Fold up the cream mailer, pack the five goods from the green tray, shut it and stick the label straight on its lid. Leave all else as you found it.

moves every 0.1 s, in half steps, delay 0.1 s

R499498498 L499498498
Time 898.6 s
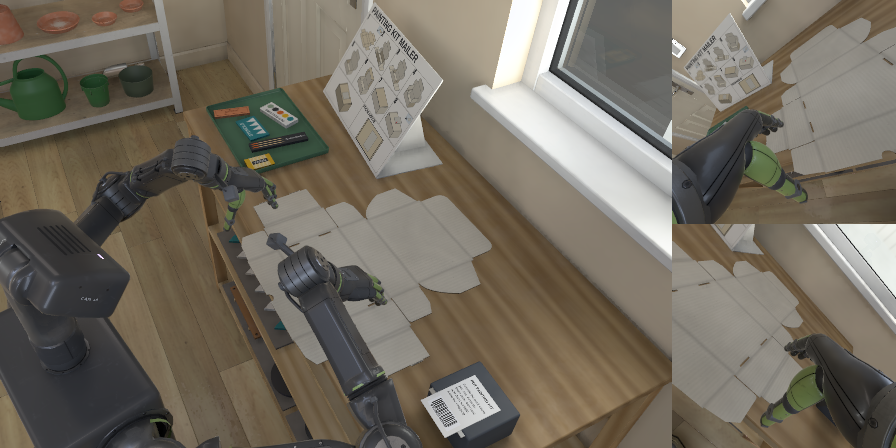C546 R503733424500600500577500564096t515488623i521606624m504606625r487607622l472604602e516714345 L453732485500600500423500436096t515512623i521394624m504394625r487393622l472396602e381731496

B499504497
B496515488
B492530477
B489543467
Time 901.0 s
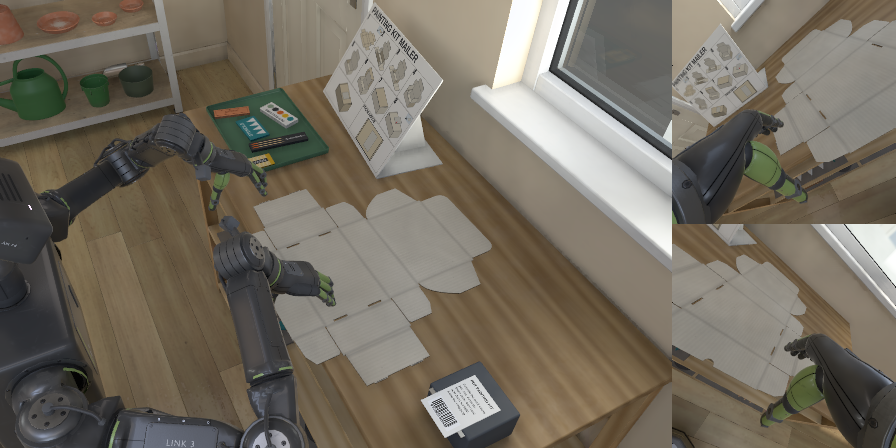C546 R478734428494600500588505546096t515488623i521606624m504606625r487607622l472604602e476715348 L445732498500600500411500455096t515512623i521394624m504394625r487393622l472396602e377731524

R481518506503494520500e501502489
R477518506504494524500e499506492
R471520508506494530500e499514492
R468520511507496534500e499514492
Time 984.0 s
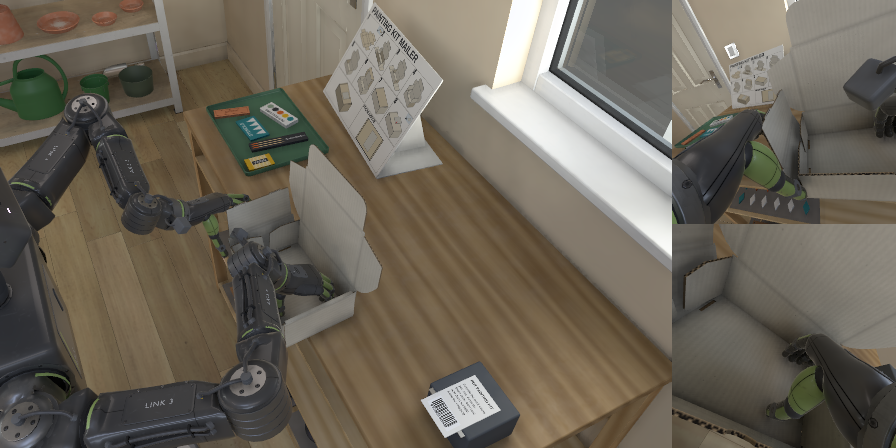C546 R481758447501600501587499550077t512500624i521592626m504591625r488594622l473595607e470700358 L448742479550586507444539427096t515509624i521396625m504397625r487396622l473399604e371698522

L515506482521496512500
hold
L502504499503500503500
hold
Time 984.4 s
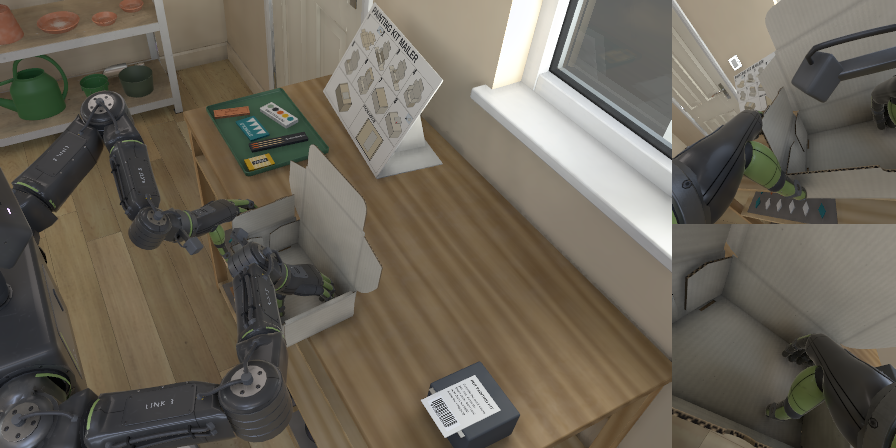C546 R481758447501600501587499550077t512500624i521592626m504591625r488594622l473595607e470700358 L449742477545588517443543430096t515509624i522397625m504397625r487396622l473399604e379694517

Li499500500
L509496495506508504500
L515492489511520509500
L518492484515528512500
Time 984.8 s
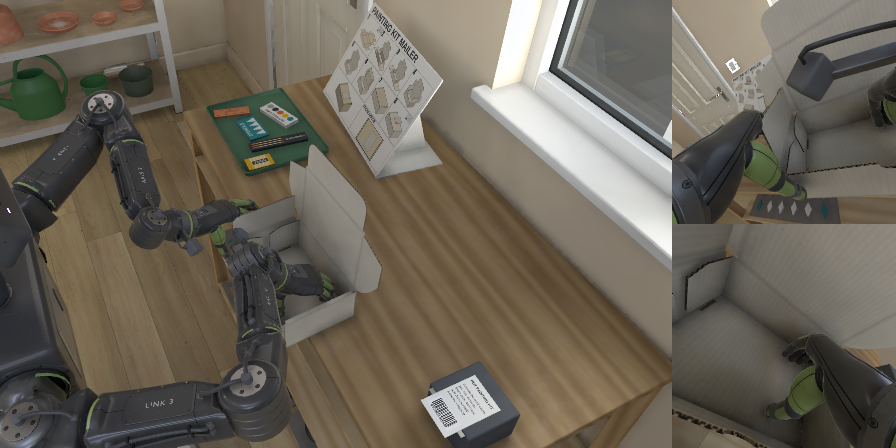C546 R481758447501600501587499550077t512500624i521592626m504591625r488594622l473595607e470700358 L451742476543589517437543436096t515509624i520398625m504397625r487396622l473399604e378693517

L518496484513532513500i501499500
L520498483508534516500e480486504
L521500480504534518500i503498500e480484504
L520504478503532520500
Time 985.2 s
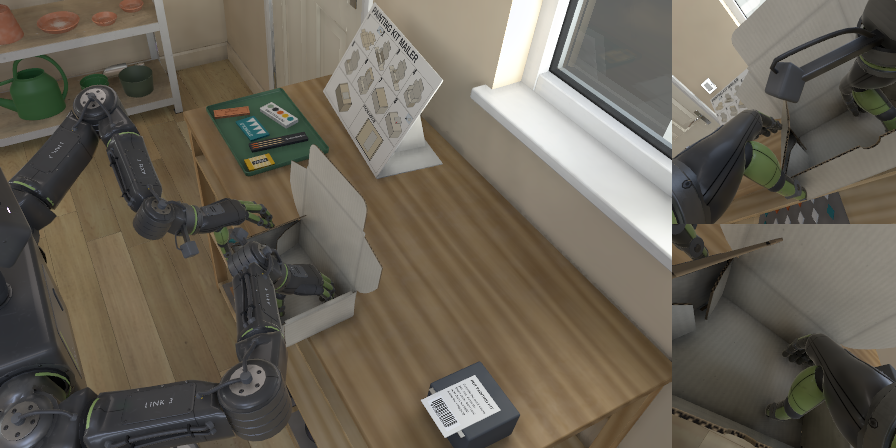C546 R481758447501600501587499550077t512500624i520593626m504591625r488594622l473595607e470700358 L454741474537592514420539455096t515509624i517396625m504396625r487396622l473399604e375690518

L518510479500528525500i504500500
L518514484499524530500i505501501
L515518487498520532500i505502501
L510514492498514524500m501502501
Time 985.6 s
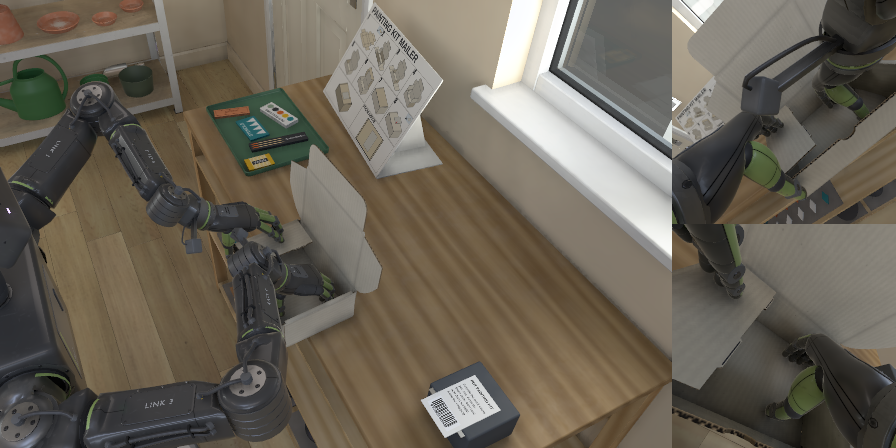C546 R481758447501600501587499550077t512500624i521593626m504591625r488594622l473595607e470700358 L456744470520598509407521470096t515509624i522396625m503394624r487396622l473399604e376688517

L505510496i499501500
Lm503505502
Li498500500
L500512500497500505500t500501500i499499500m504505502r500499500l499498499
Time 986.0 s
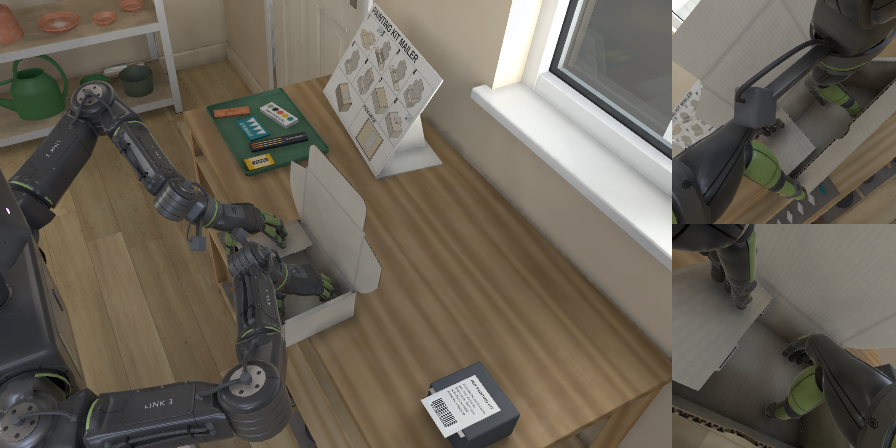C546 R481758447501600501587499550077t512500624i521593626m504591625r488594622l473595607e470700358 L457743469517598509406519472096t515509624i521397625m502393624r487396622l473399604e376688516

L492508496493508511500t500503499i500497499m504503502r500497500l499497498
L483506493489520518500
L484504497490530520500
L489504506494534519500m503508502
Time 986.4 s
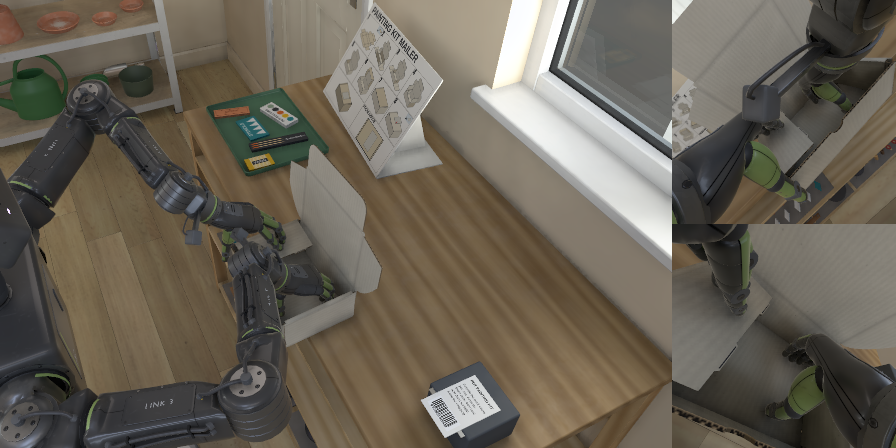C546 R481758447501600501587499550077t512500624i521593626m504591625r488594622l473595607e470700358 L454743468510599503402511484096t515512623i521397625m504389624r487393622l472399604e372688518

L496506512497536516500m502510502e477506512
L499506515499536515500
L498504520499534515500m501510502
L498504520499534515500m501510502
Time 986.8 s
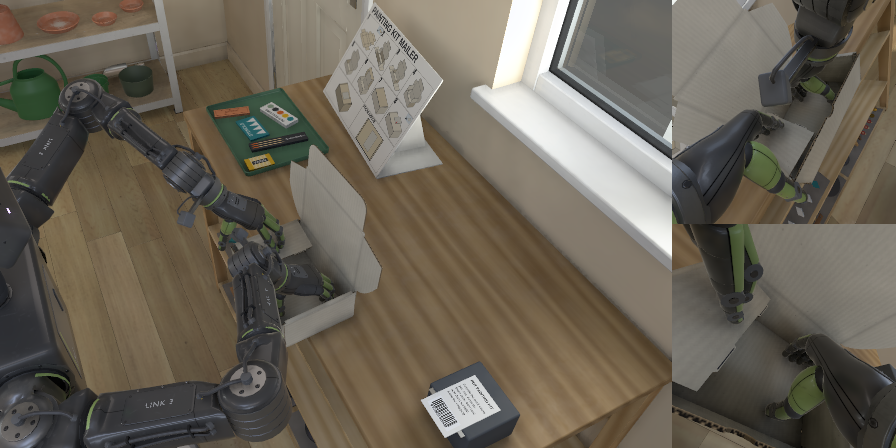C546 R481758447501600501587499550077t512500624i521593626m504591625r488594622l473595607e470700358 L453742472502600501401502510096t515512623i521397625m505391625r487393622l472399604e368689521

L500504519500536513500
L500504519501536510500m500510502
L502506518501536510500
L504508520501536508500
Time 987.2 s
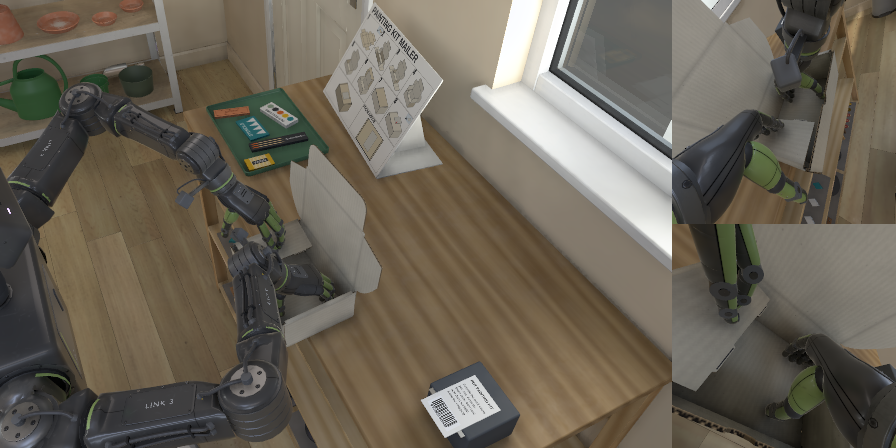C546 R481758447501600501587499550077t512500624i521593626m504591625r488594622l473595607e470700358 L454741475498600502407497537096t515512623i521397625m505395626r487393622l472399604e368693522

L504508520503536508500
L503508520503536508500m500506501e516512497
L504512520502538506500
L506514517499536504500m500505501
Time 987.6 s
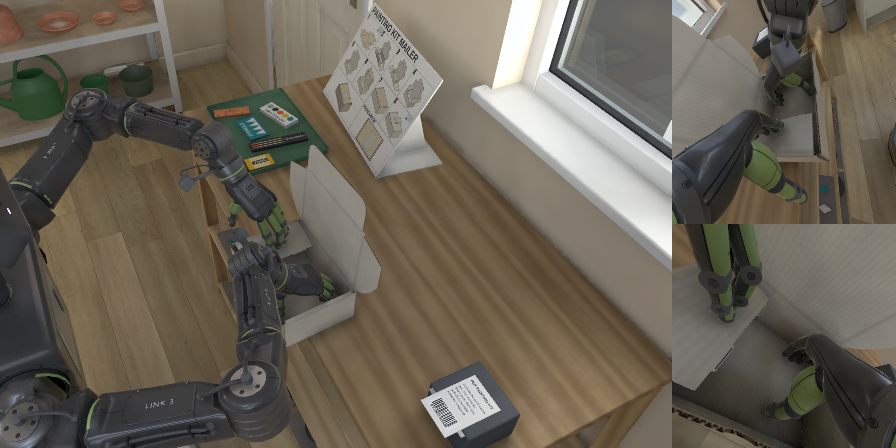C546 R481758447501600501587499550077t512500624i521593626m504591625r488594622l473595607e470700358 L455741479497600503419496558096t515512623i521396625m505396626r487393622l472399604e369696522

L508514516499536503500m500504501
L508514516498536501500m500503501
L510514518496536501500m500502500
L512516517496536501500m500501500
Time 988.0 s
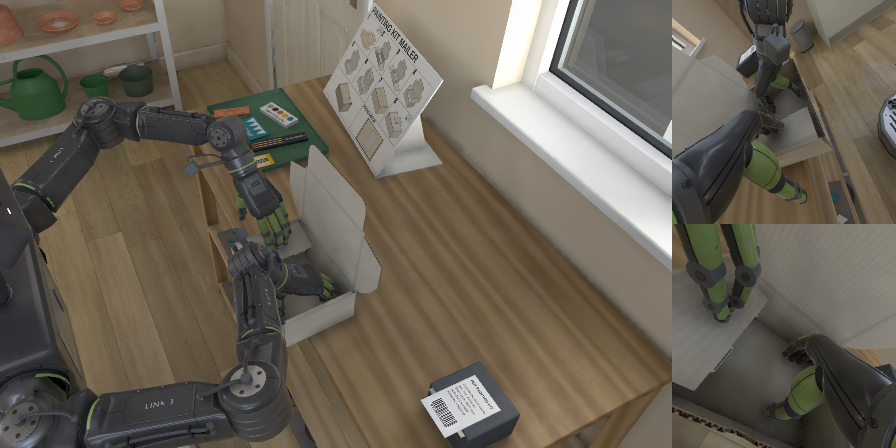C546 R481758447501600501587499550077t512500624i521593626m504591625r488594622l473595607e470700358 L457742482500600500440500580096t515512623i521396625m504397626r487393622l472399604e374702521

L510522511498526501500m500500501
L508530504m500499501
L506536500504502505500e509502495
L508538499m500500501e509502495
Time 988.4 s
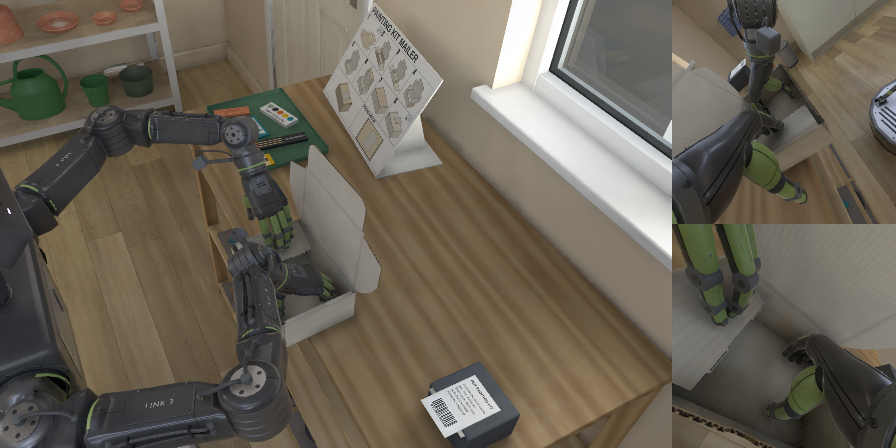C546 R481758447501600501587499550077t512500624i521593626m504591625r488594622l473595607e470700358 L459745483502600498450503586096t515512623i521396625m504395626r487393622l472399604e377705521

L508536497m499500500e509512497
L505534496e506512498
L503522497
L502510499
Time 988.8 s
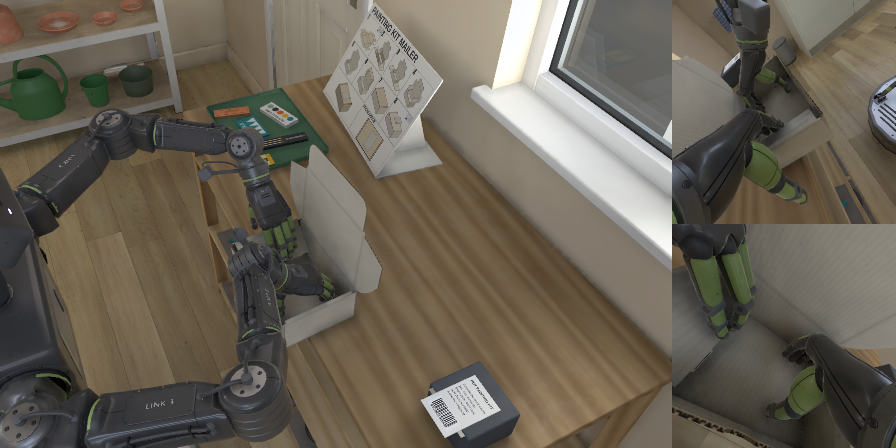C546 R481758447501600501587499550077t512499624i521592626m504591625r488594622l473595607e470700358 L460752483500600499450501586096t515512623i521395625m504394626r487393622l472398604e379707520

hold
L500502500
Lm500500499
Li499498499
Lm501499500
Li500497499
Lt502494502i500499500m500504501r500504500
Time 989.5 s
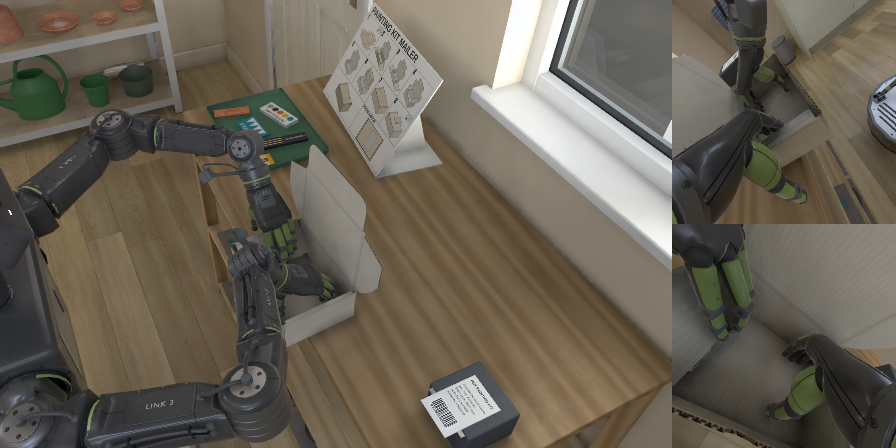C546 R481758447501600501587499550077t512499624i521592626m504591625r488594622l473595607e470700358 L460752483500600500450500586096t515512623i521395625m504394625r487393622l472398604e379707520

Lt504478502m500517501r500511502
Lt505466503i500502500m500501500r499517503
Lt504465502i501505502m500501500r496517502
Lt502474500i501517504m500512499r496517501
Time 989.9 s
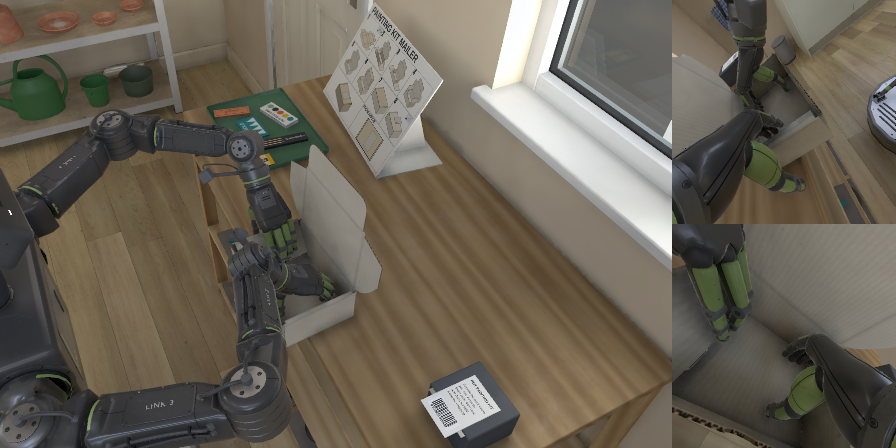C546 R481758447501600501587499550077t512499624i521592626m504591625r488594622l473595607e470700358 L460752483500600500450500586075t519488626i521396624m504399626r487404624l472398604e379707520

Lt502479498i503517503m499517500r496517500
Lt501487498i502517502m498511502r497517499
Li501517501m498507503r498517498
Lt500496499i499514500m499507503r500516498
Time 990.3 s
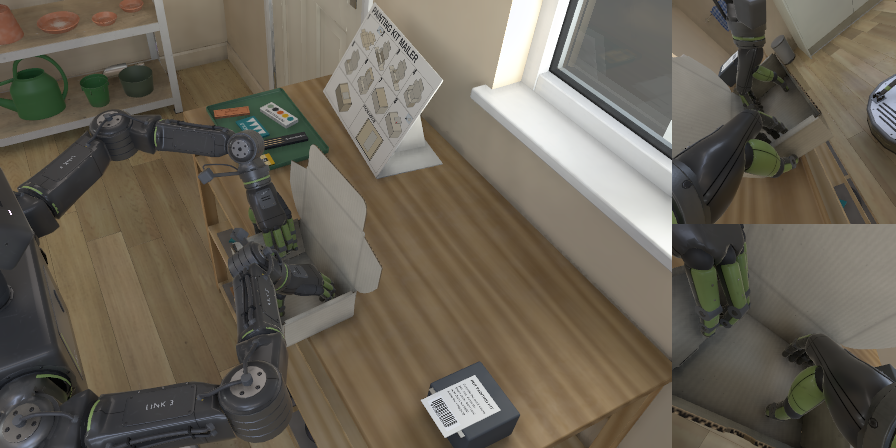C546 R481758447501600501587499550077t512499624i521592626m504591625r488594622l473595607e470700358 L460752483500600500450500586036t521464625i523415628m503412627r482419624l470399604e379707520

Lt500491497i499513500m500510502r502515498
Lt499488496i498516498m501511501r503512498
Lt498487496i499515498m501512500
Lt497487495i499515497m501513499
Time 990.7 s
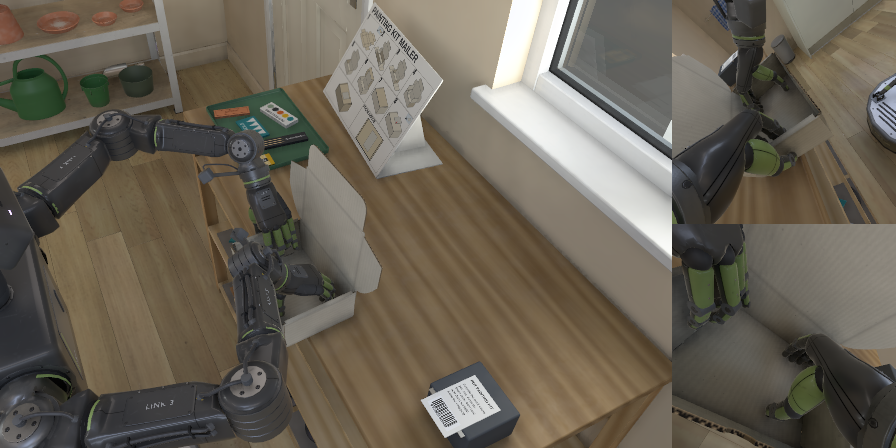C546 R481758447501600501587499550077t512499624i521592626m504591625r488594622l473595607e470700358 L460753483499600500450500586022t521462624i522428628m502421629r483430623l469398604e379707520

Lt496486495i499515497m501513498
hold
Lt494499500i499512498m501513497
L502496499t493496499i499512497m501514495r501505499
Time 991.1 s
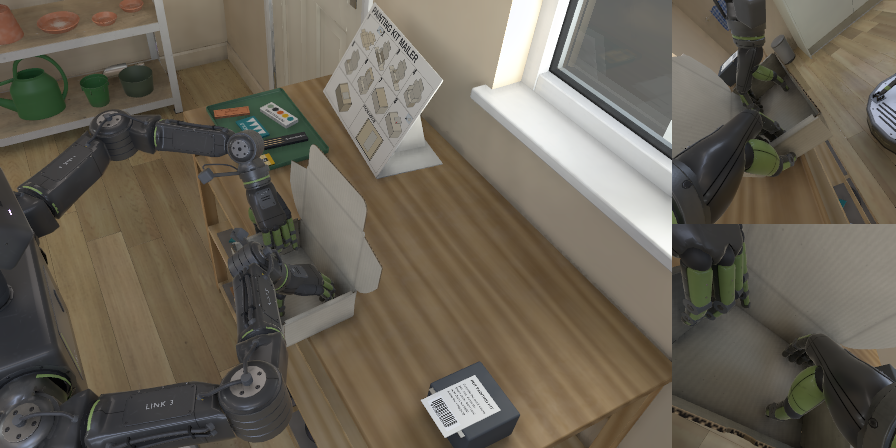C546 R481758447501600501587499550077t512499624i521592626m504591625r488594622l473595607e470700358 L460753483500600500450500586013t519462624i522434628m503433629r485434622l470398604e379707520

Lt492493498i499513497m501515494r501507498
Lt494488495m500515493r501506498
Lt494487494i499511497m500515492r501506498
Lt495487495i499508498m501514493r501504499
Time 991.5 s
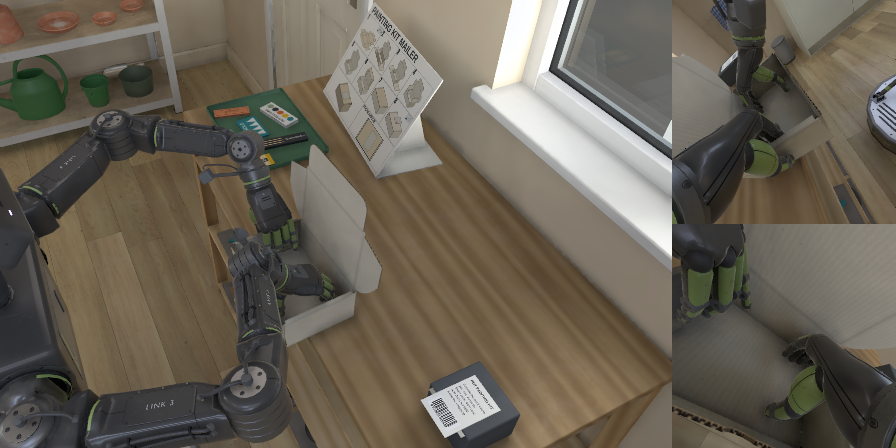C546 R481758447501600501587499550077t513500624i521592626m504591625r488594622l473595607e470700358 L460753482499600500450500586005t514463625i521443626m504443626r486441620l471397603e379707520

Lt503490496i499508497m501504498r501498501l501508504
L501492502t505475490i499515494m501507497r501499501l501519506
L501490502t507462480i499522490m501510495r501501500l501530505
L501488502i499523489m501512494r501503499l501535502
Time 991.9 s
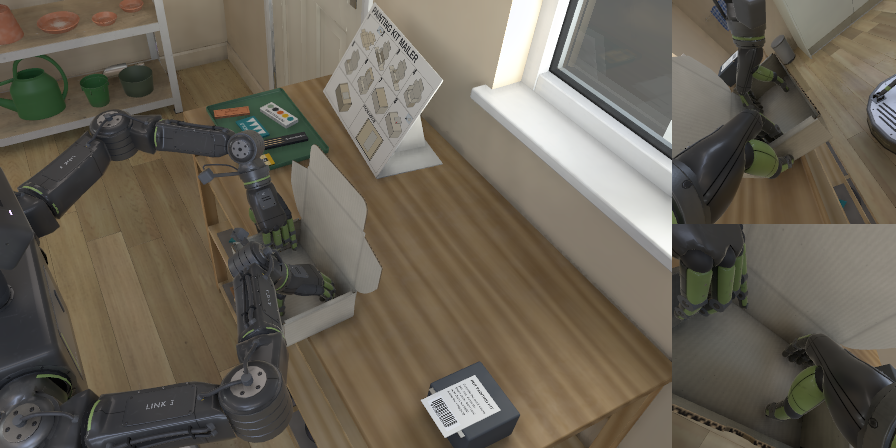C546 R481758447501600501587499550077t513499624i521592626m504591624r488594622l473595607e470700358 L460752483499600500450500586004t515462624i521443626m503443626r487441621l472410609e379707520

L501486502i499523489l501532500
L500486500i500524489
L500486500
L498484501l502504499
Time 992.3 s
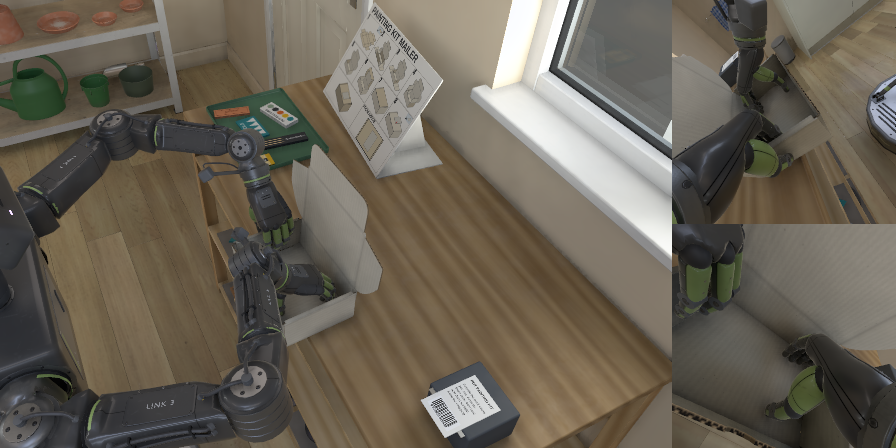C546 R481758447501600501587499550077t513499624i521592626m504591625r488594622l473595607e470700358 L460752483499600500450500587003t515461624i521443626m504443626r488442621l471443611e379707520

L499484503t505464480l501505498
L501482502
L501482502
L499482504
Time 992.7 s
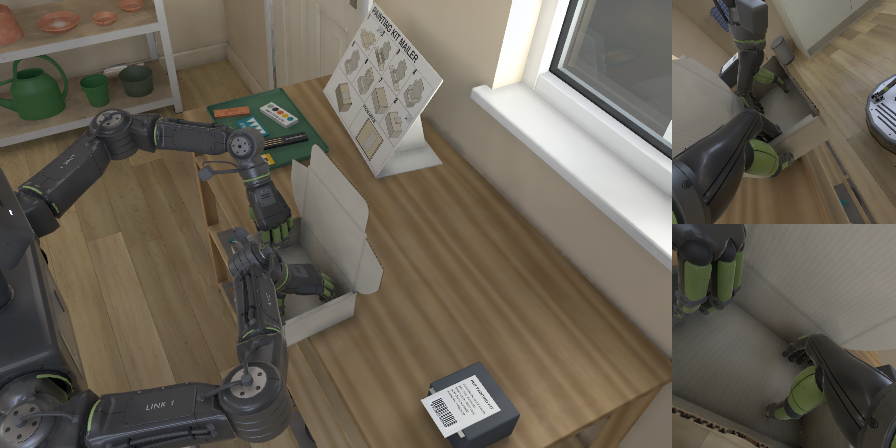C546 R481758447501600502587499550077t513499624i521592626m504590625r488594622l473595607e470700358 L460750482499600500450500587003t515461624i521443626m504443626r488442621l471443610e379706520

L499484504
L499484504
L499482504
L499482504
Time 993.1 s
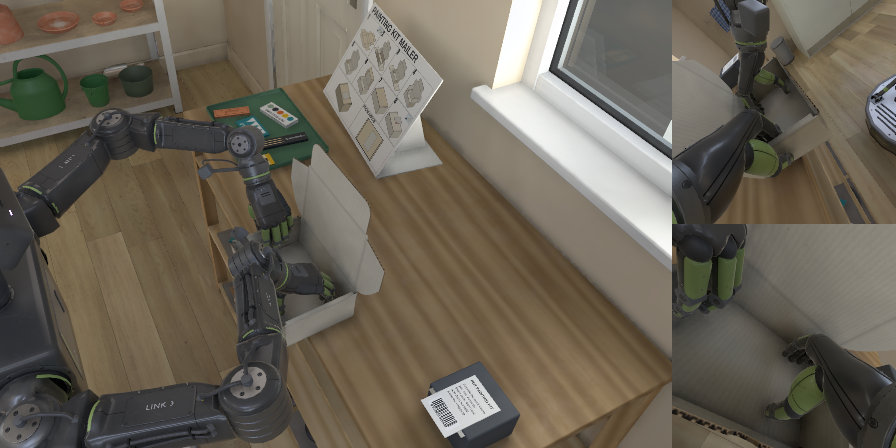C546 R481757447501600502587499550077t513499624i521592626m504591625r488594622l473595607e470700358 L460749482499600500451500587003t515461624i521443626m504442626r488442621l471443610e379706519

L499482504t504465481m501513493l502505498
hold
hold
hold
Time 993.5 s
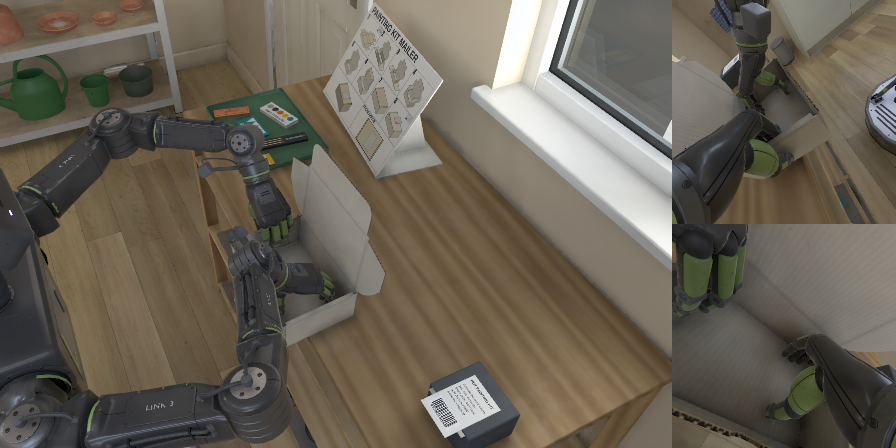C546 R481757447501600502587498550077t513499624i521592626m504591625r488594622l473595607e470700358 L460749482499600500451499587003t515461624i521443626m505442626r488442621l472443610e379706519

L500498506
L502508506
L499512504
L499510504t503465481l502504499
L499512503
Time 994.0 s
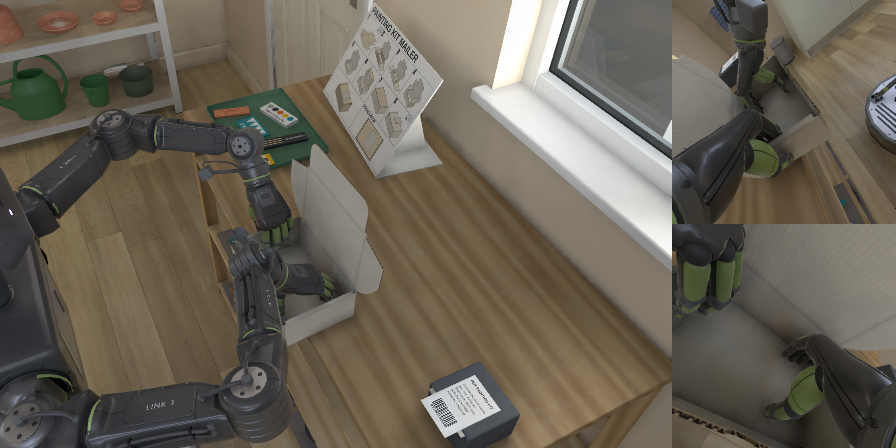C546 R481758447501600501587499550078t513499624i521592626m504591625r488594622l473595607e470700358 L460751483499600500450500587003t515461624i521443626m505443626r488442621l472443610e379707520

L499514503
L499522503
L501532502
L501540502
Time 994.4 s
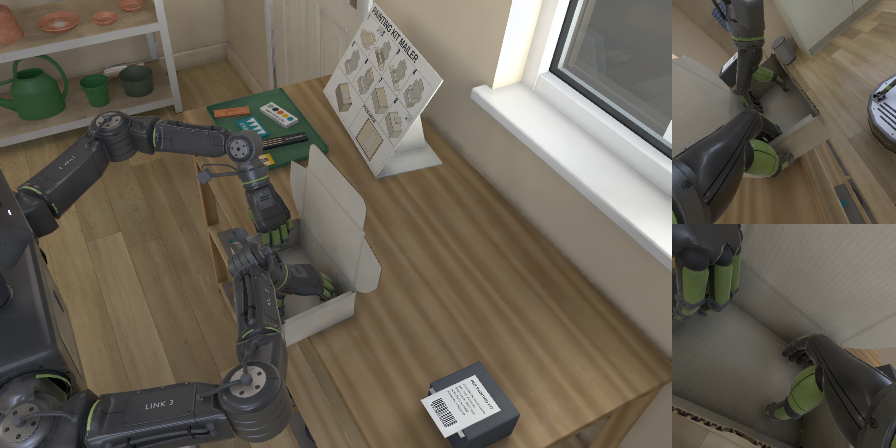C546 R481758447501600501587499550077t513500624i521593626m504592625r488594622l473595607e470700358 L460753483501600499450501587003t515461624i521443626m505443625r488442620l472443610e378708520

L500548500t505464480i498523489m500511495l500503499
L500550500
hold
hold
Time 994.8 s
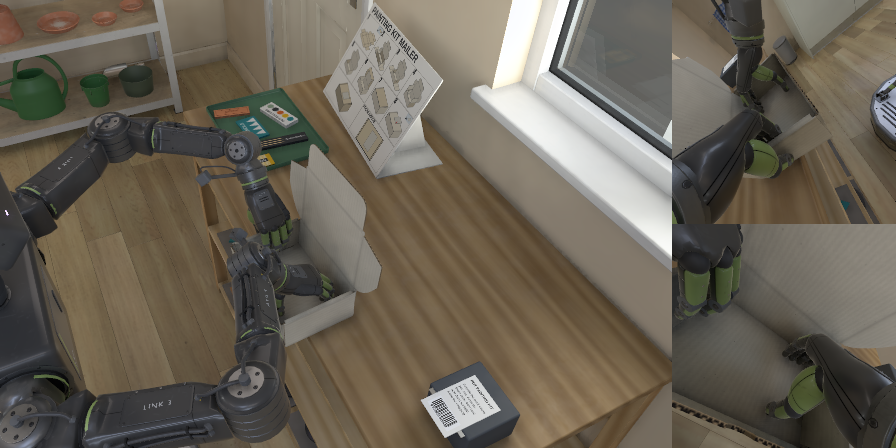C546 R481758447501600501587499550077t513501624i521593626m504593625r488594622l473595607e470700359 L460753482502600499450502586003t515462624i521445626m504444625r488443620l472444610e378709520

hold
hold
hold
hold
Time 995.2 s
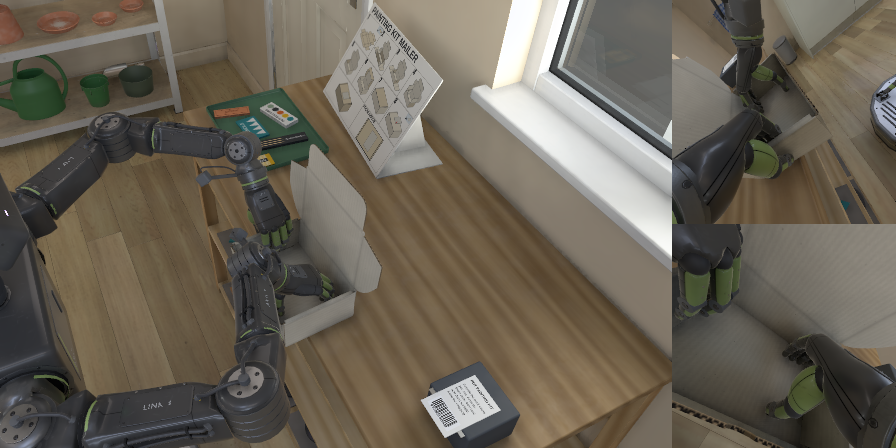C546 R481758447501600501587499550077t513501624i521593626m504593625r488594622l473595607e470701359 L460753482502600500450502586003t515462624i521445626m504444625r488443620l472444610e378709520

R501512497 L501536502e498502501
R501492497498500501500 L501524502
R501458497500500500500 L501512502
R499422498t500499500i500501500l500498501 L500504500
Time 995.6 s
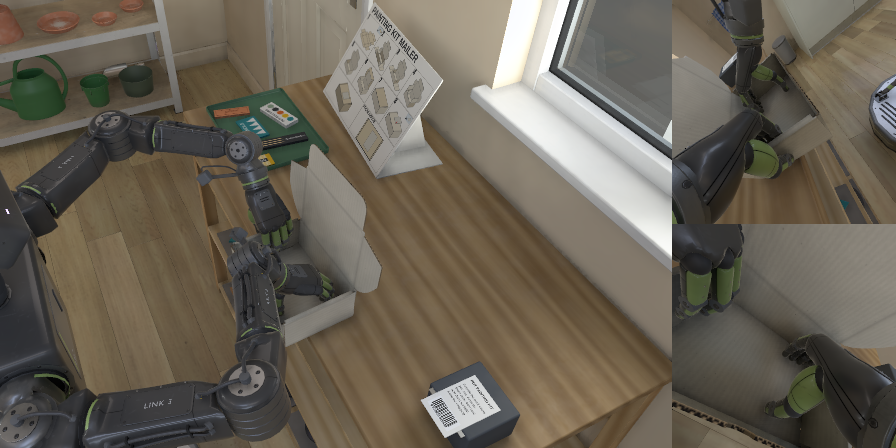C546 R481757447500600500587500550076t515502624i521593626m504593626r488594622l473595607e469698358 L460753482501600500450501587003t515462624i521445626m504444625r488443620l472444609e378708520

R496402495t500499500 L500502500
R496400487e488452483
R498412463l500501500e487456462
R500430437l500501500e490470438 L500504500
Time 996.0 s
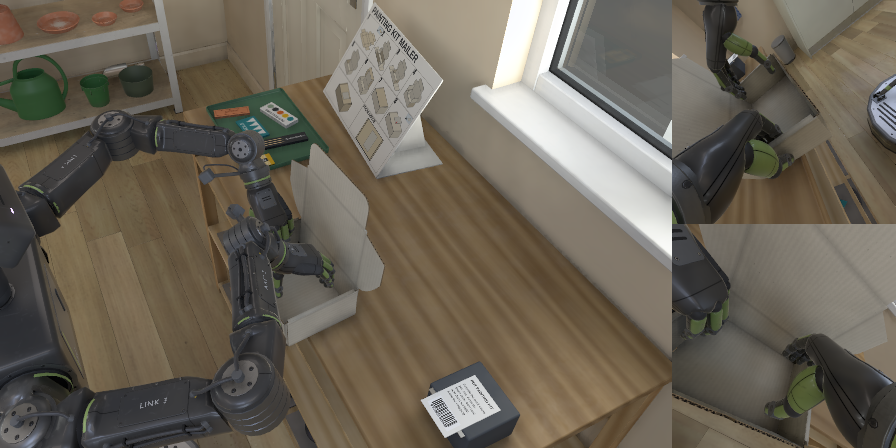C546 R481739446500600500587500550077t515501624i521593626m504593626r488594622l473593608e468691356 L461753483500600500450500586003t515462624i521444626m504444625r488443620l472444609e378708520

R499448416l500502500e490484421 L515502506
R500460407e488494413 L532500514500502500500
R502470404e485502410 L542500518500504500500
R501474409499498503500 L543500521
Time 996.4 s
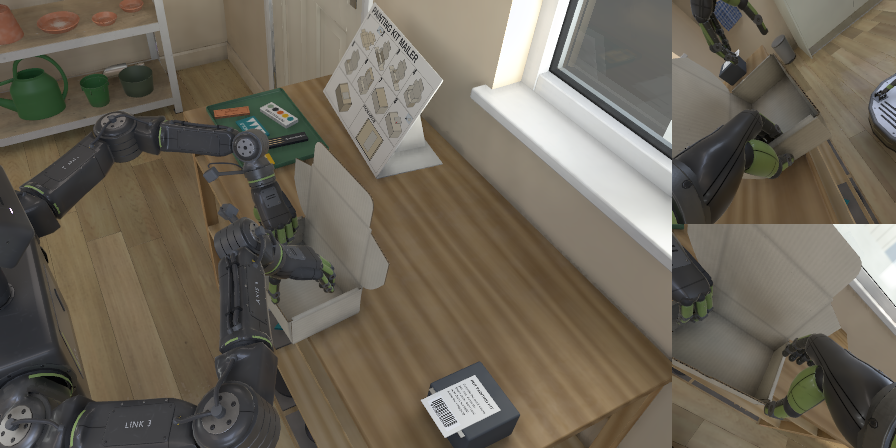C546 R481727429501600501587499550077t515501624i521593626m504593626r488594622l473594608e465687340 L464753485500600499450500587003t515462624i521444626m504444625r488443620l472444609e382708518

R500482443 L541498522502502499500
R499494479 L541498522502504499500
L542498524
L542496524500502500500
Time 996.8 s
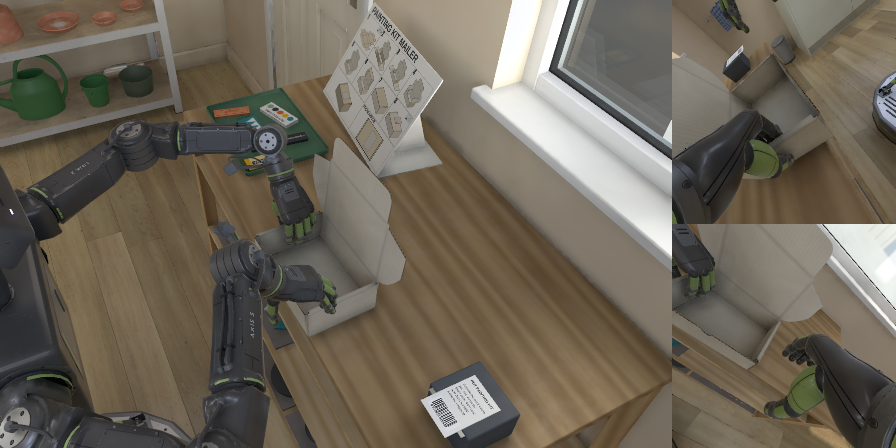C546 R481724417500600501586500551077t515501624i521593626m504593626r488594622l473593608e463688328 L475753490499600500453500588003t515462624i521444626m504444625r488443620l472444609e394709510

R498498501 L539496523502504499500
L536498520
L520498510
L503498503500500500500
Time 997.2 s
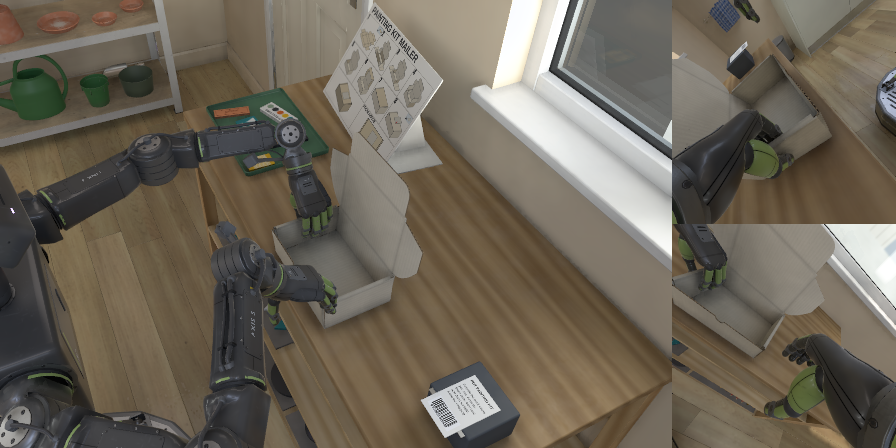C546 R482724417499600500586500550077t515501624i521593626m504593626r488594622l473593608e463688328 L483753495499600500455500589003t515462624i521444626m504444625r488443620l472445609e403709500

L497496503
R496498501
hold
L497498499
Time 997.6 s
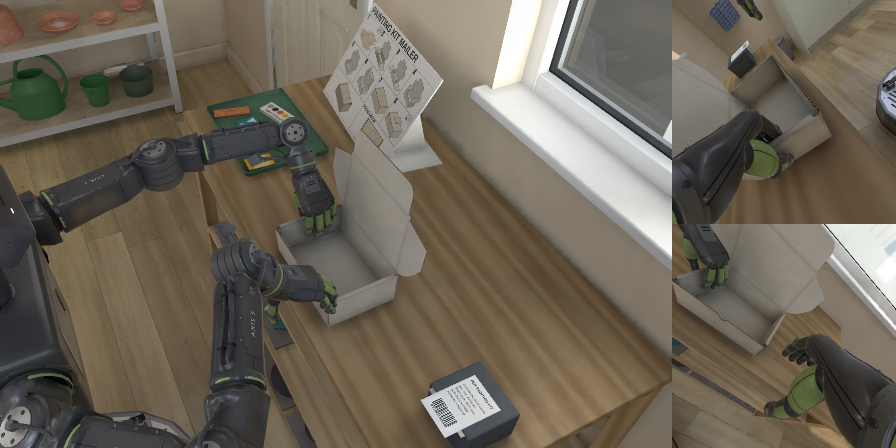C546 R481724417499600500586500550077t515501624i521593626m504593626r488594622l473593608e463688328 L483753495499600500455500589003t515462624i521444626m504444625r488443620l472445609e405709498

hold
L497496499t502480492i499512495m500506497
L496490499t500501500i500501500m500501500r500499500l500499500
L496474499503498495500t500502500i500498500m500498500r500498500l500498500
L496454499505496490500t500504500i500496500m500496500r500495500l500496500
